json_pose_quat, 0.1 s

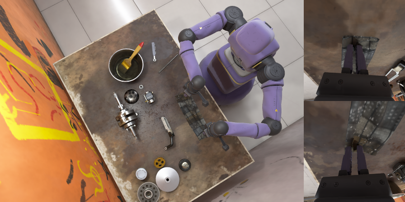R 453 29 24, 15 -1 -99, 95 27 14, 10. L 476 250 22, 14 -1 -99, 99 -7 14, 6. Camera 729 160 1185, -8 -16 -98, -86 51 -1
{"right": {"position": [0.453, 0.029, 0.024], "rotation": [0.062, 0.601, 0.796, 0.039], "gripper": 0.010}, "left": {"position": [0.476, 0.250, 0.022], "rotation": [0.053, 0.729, 0.680, 0.046], "gripper": 0.006}}

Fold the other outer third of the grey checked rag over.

{"right": {"rotation": [0.061, 0.601, 0.796, 0.039], "gripper": 0.032}, "left": {"position": [0.476, 0.250, 0.021], "rotation": [0.053, 0.729, 0.681, 0.045], "gripper": 0.032}}
